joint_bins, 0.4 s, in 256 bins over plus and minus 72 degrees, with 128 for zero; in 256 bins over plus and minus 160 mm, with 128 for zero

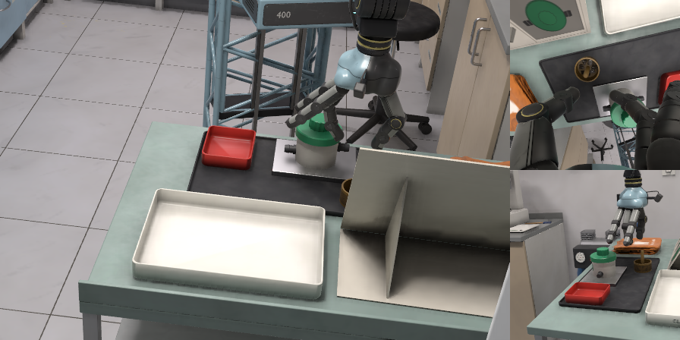R joints 0 36 -11 91 8 54 112, 772 -92 142, -1 0 -100, -58 -81 1, 52, tips 0 -39 176, 30 122 160, 0 36 178, -30 125 157. Torso joints 489. Camera 2030 -696 920, -80 26 -54, 26 96 8

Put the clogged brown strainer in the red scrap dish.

129 134 131 121 127 129 119 87 128 128 128 128 127 129 128 128 128 128 128 128 128
